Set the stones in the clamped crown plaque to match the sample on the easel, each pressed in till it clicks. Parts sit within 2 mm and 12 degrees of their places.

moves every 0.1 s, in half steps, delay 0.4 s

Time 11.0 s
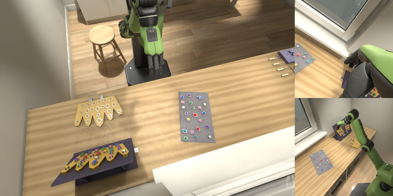C565 R505618344500600500521500402096t515488623i521606624m504606625r487607622e482628408

hold
Rm500498500
Ri498500500m500481499r500489501
Ri496500500m500456485r500458494
Ri495500500m502446462r502437467
Rm502460457r503451448
Ri498500500m502484470r502480458
Rr501497480
Rm500499494r500499493
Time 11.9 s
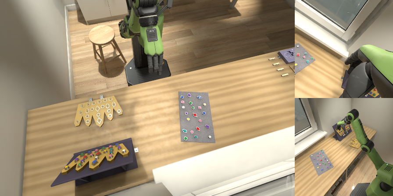C565 R505618344500600500521500402080t515488623i517606624m504560608r488561612e482628408

Rm500500496r500500495
Rm500500497 B501500504
B505500514
B510500528
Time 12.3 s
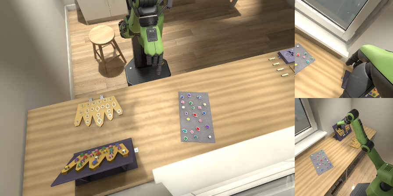C565 R505618344500600500521500402072t515488623i515605624m506544577r490540569e482628408

R505502496 B515501543
B518501555
R506500501 B522501563
B524502570
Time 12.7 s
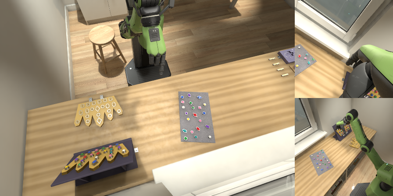C565 R511618343500600500524500403072t515488623i515606624m506544575r490540566e485628405

B526502575
B526502576
B526502573
B524502570
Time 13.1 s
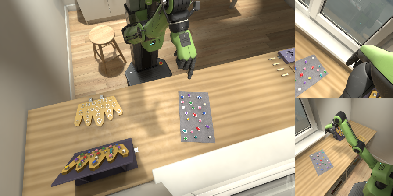C565 R541618339500600500541500409072t515488623i515606624m506544575r490540566e504628396

B522501562
B518501553
B514501542
B510501529
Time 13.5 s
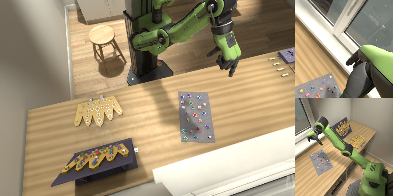C565 R578618342500600500560500420072t515488623i515606624m506544575r490540566e529628389

R497498500 B505500514
R495500496
R494498499
R498500501
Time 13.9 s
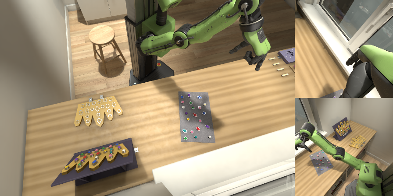C565 R599618347500600500570500429072t515488623i515606624m506544575r490540566e544627388

hold
hold
hold
hold
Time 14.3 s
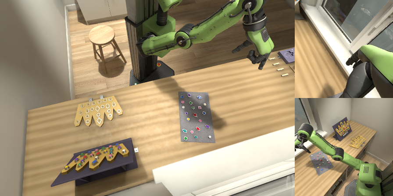C565 R599618347500600500571500429072t515488623i515606624m506544575r490540566e544628388

R500498500
R500490500e500490500
R500480500e502482499
R500472500e502474499
R500466500e502466499
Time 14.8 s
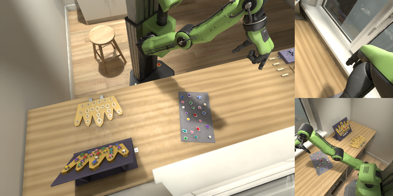C565 R599618347500600500571500429072t515488623i515606624m506544575r490540566e544628388

R500458500e495454504
R500450500e486436515
R501446502e480428520
R501448502e488440511
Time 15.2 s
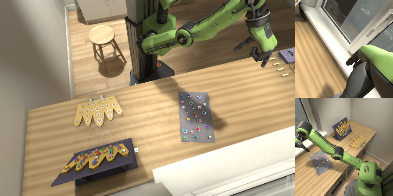C565 R599613347500600500571500429072t515488623i515606624m506544575r490540566e544622387

R502452499e497450502
R503452498e497452502
R502452499e498454501
R498452501e502458499
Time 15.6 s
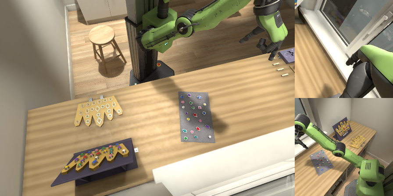C565 R599602347500600500570500429072t515488623i515606624m506544575r490540566e542609390

R500452500e497452502
R502452499e495450504
R500450500e497452502
R501452502e498454501
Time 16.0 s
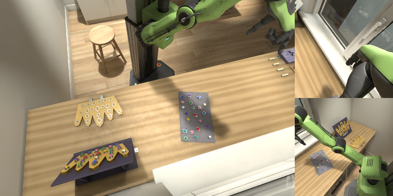C565 R599592347500600500570500429072t515488623i515606624m506544575r490540566e542599390

R502452499e498454501
R502454499e498454501
R500452500e500456500
R500452500e502456499
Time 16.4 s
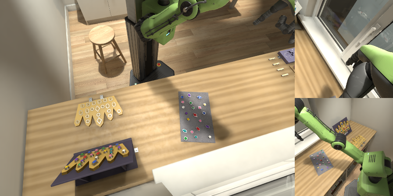C565 R599582347500600499570500429072t515488623i515606624m506544575r490540566e541588391

R502454499e503458498
R502454499e500454500
R500452500e497452502
R501450502e497452502
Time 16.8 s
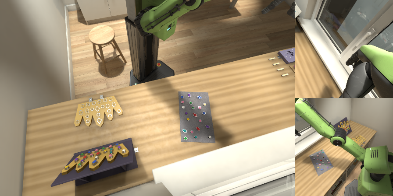C565 R599572347500600499570500429072t515488623i515606624m506544575r490540566e541578390

R501454502e502458499
R500454500e503458498
R502454499e502456499
R500454500e502456499
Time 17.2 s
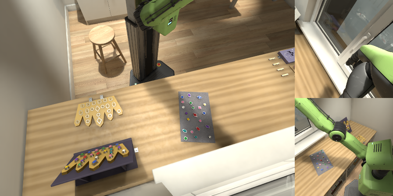C565 R599561347500600499570500429072t515488623i515606624m506544575r490540566e541568391

R500458500e507466493
R500464500e517482483
R502474499e515490484
R502484499e507490493
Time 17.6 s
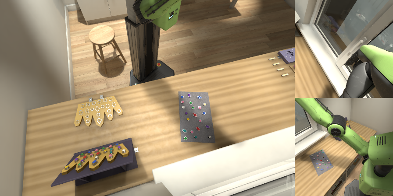C565 R599552347500600500570500429072t515488623i515606624m506544575r490540566e542559390

R500492500e500492500
hold
hold
hold
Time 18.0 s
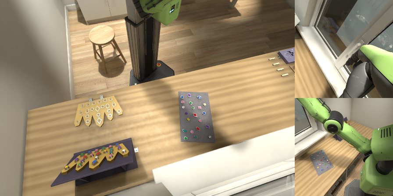C565 R599546347500600500571500429072t515488623i515606624m506544575r490540566e545556387

R506512491t500502500i500499500
R515526479500498500500t500510501i500491501
R522544462500496503500t500513501i500488501
R524554451500496503500t500515501i500485501
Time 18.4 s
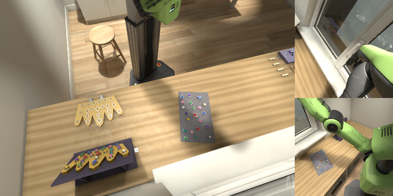C565 R599546347500600500571500429072t515488623i515606624m506544575r490540566e545555387

R523570444500496503500t500513500i500486500
R524582441500496503500t500513500i500487500
R522592442500494503500t500514500i500487500
R520594449501496504500t500505500i500496500
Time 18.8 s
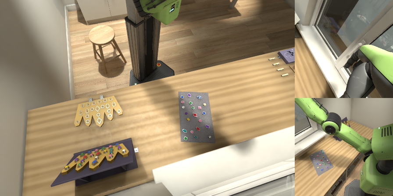C565 R603554340499600500572501431052t515501624i515592625m506544575r490540566e547561383

R516596451501496504500t501515498i501486498m500500498r500500498
R513596453499496506500t500502500i500496500m500500499r501500500
R508598457498494504500t499502500m500500501r500500501
R506600461498496504500t500508499i500492499m500500499r500500499
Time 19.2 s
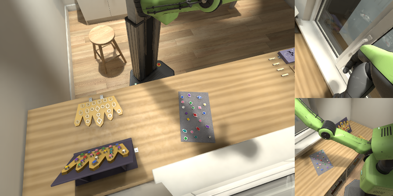C565 R607573328496600500574503433029t515516624i515577625m506544575r490540566e552577374

R504602465498496504500t500499500i499501500m500500501r499500500
R501602464498496504500t500498500
R497602465496496505500t500495501m500500501r500500501
R494604467
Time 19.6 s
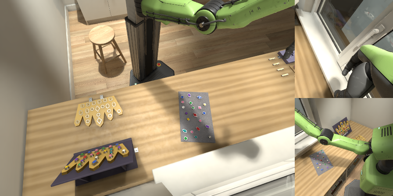C565 R610597318492600499577505436016t515525624i516568624m506544573r490540565e554594368

R492604471495498504500
R490604475495496504500
R489604481495496504500
R485606483495498504500
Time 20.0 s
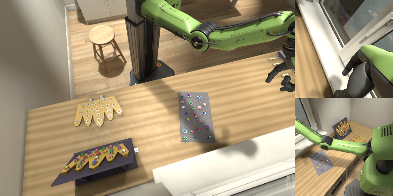C565 R609616312490599497578506438023t515521624i515573625m506544574r490540566e554612365

R484604485495498504500
R481604484494496505500
R479606488492496503500
R479608491492498503500
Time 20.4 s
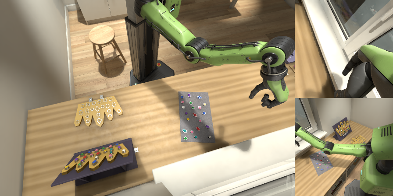C565 R606641306487599492579506439023t515520624i515573625m506544574r490540566e550631365

R478606494494498502500
R478606494492498503500
R475604493492496503500
R472602496492496503500
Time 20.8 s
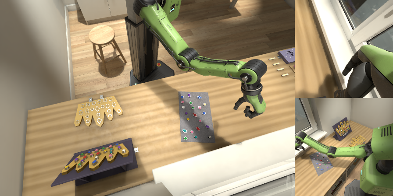C565 R602661304485598487580505441023t515520624i515573625m506544574r490540566e545648368

R471602501491496501500
R469604505491496501500
R470596507493498500500
R475582506493498500500
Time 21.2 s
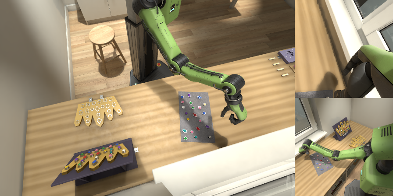C565 R596686302483597481582503443023t515520624i515573625m506544574r490540566e537661372

R479562505
R485544503496498501500
R492522503
hold
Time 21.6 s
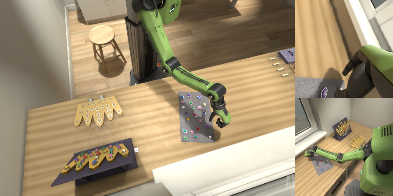C565 R591703303483596476583500444023t515520624i515573625m506544574r490540566e529673378

hold
hold
R496514495502502499500
R494528492502504499500
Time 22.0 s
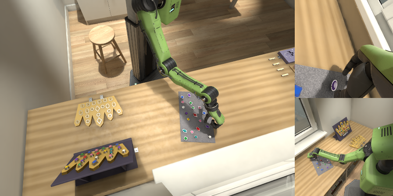C565 R589709304483595474583500445023t515520624i515573625m506544574r490540566e526676380

R495534494
R499528498t500501500
R498520501t500506499i500496500m500500499r500500499
R500512500t500502500i500499500m501500500r500500501
Rt500504500i500497500m500500499r500500499
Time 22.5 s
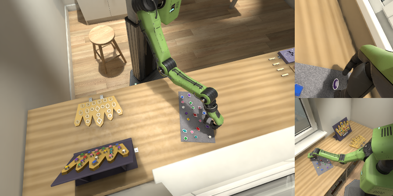C565 R588713303483595475582500443023t515520624i515573625m506544574r490540566e526676380

Rt500498500i500501500m500500501r500500501
R500502500t500498500
Rt500504500i500496500
Rt500504500i500496500
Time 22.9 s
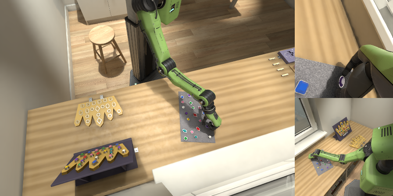C565 R588717303483595475582500443019t515523624i515571625m506543574r490540566e526676380

Rt500504500i500496500
Rt500505500i500496500
Ri500496500
Rt501505500i500495500
Rt501503499i500497499r500500499
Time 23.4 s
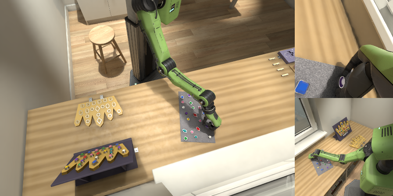C565 R588717303483595475582500443015t515526624i515568625m506543574r490540567e526676380

Rt501507498i501493498m500500498r500500498
Rt501511497i501491497m500500497r500500497
Rm500500497r500500497
Rt502509498i501493498m500500497r500500497
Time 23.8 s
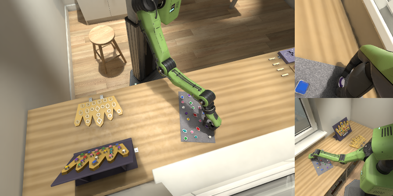C565 R588717303483595475582500443013t514527625i515565625m506543574r490540566e526676380

Rt502506499i501496499m500500497r500500497
Rt501505499i500497500m500500497r500500497
R500498500m500500497r500501498
R500488500t502507499i501495499e500486500
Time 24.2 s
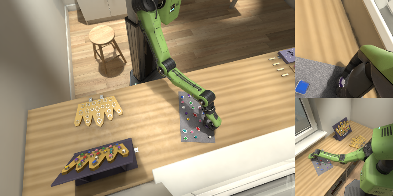C565 R588717303483595475582500443012t514528624i515565625m507544571r490540562e526676380

R500474500t501505499i501495499m500500498r500501499e502472499
R500460500i501496499m500500499e502460499
R501450502e502456499
R500444500m500500501r500500501e502452499
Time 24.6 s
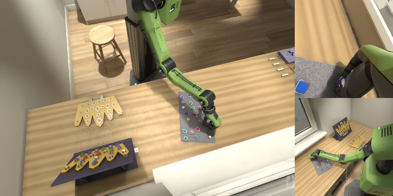C565 R588716303483595475582500443012t515528624i515566626m507544567r490541560e525675380

R500446500e502452499
R500450500e502454499
R500454500e502456499
R500458500e502456499
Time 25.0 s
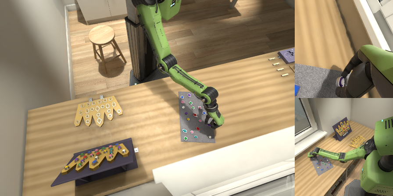C565 R588706303483595475582500443012t515528624i516566626m507544567r490542559e526666380

R500458500e502456499
R500458500e502456499
R500458500e502456499
R500456500e500456500
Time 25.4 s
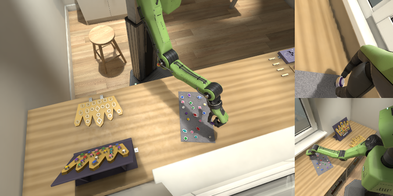C565 R588695303483595475582500443012t515528624i516566626m507544567r490542560e526657380

R500458500e500456500
R500466500e500456500
R500480500e500470500
hold
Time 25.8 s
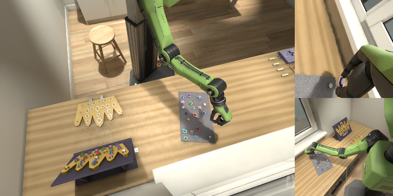C565 R588687303483595475582500443012t515528624i516566626m507544567r490542560e526647380

hold
R500500500
hold
hold
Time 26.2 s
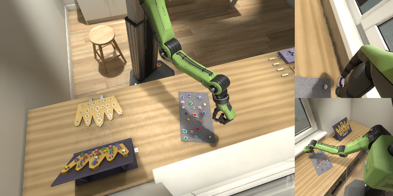C565 R588682303483595475582500443012t515528624i516566626m507544567r490542560e526641380

R486506498499504498500
R469516495496506498500
R448526493493508497500
R431532490492512496500
R420536491491514494500
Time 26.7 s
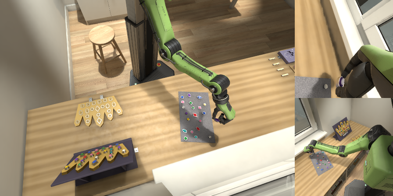C565 R587682302483595475582499442012t515528624i516566626m507544567r490542560e525642380

R414538491488514494500
R411536493488512494500
R408532495491512494500
R409530497491512494500
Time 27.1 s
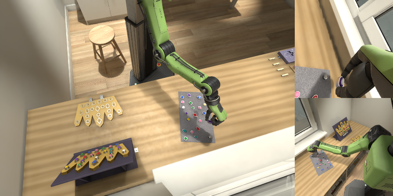C565 R574689301484594471577493436012t515528624i516566626m507544567r490542560e513648383

R410528498491510494500
R408526500492510496500
R406524499494510495500
R406522499494510495500
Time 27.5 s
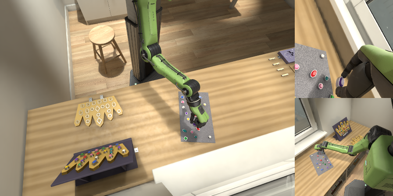C565 R557695300485593466571486431012t515528624i516566626m507544567r490542560e495653387

R404520498495508494500
R404516498496508495500
R404512498496506495500
R406510499498506497500
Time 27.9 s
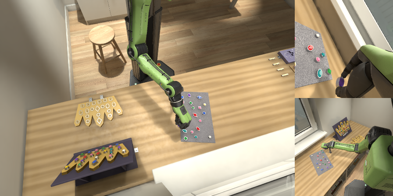C565 R535701299487591462564479427012t515528624i516566626m507544567r490542560e477652390

R406510499499506496500
R406508499500506497500
R403508499502504496500
R406506499503504498500
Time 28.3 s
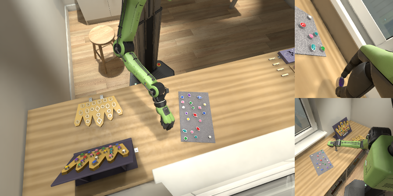C565 R517704299488591460560475424012t515528624i516566626m507544567r490542560e460647391

R406504499504506499500
R406502499506506498500
R403500499506506498500
R403498499507506500500
